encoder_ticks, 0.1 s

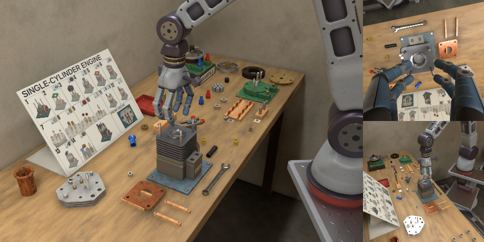R joints 23 16 113 2 51 -73, 726 -179 222, 2 2 -100, 66 75 3, 45, tips 19 -31 146, 18 30 147, -18 30 146, -18 -30 147. Torso joints 399. Base. Camera 752 757 761, -4 -85 -52, -100 5 0
2308,2226,3334,2070,2624,1222,45,19,-31,146,18,30,147,-18,30,146,-18,-30,147,399,0,0,2048

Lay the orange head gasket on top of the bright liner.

2263,2236,3303,2065,2645,1510,64,19,-42,146,18,42,147,-18,42,146,-18,-42,147,399,0,0,2048
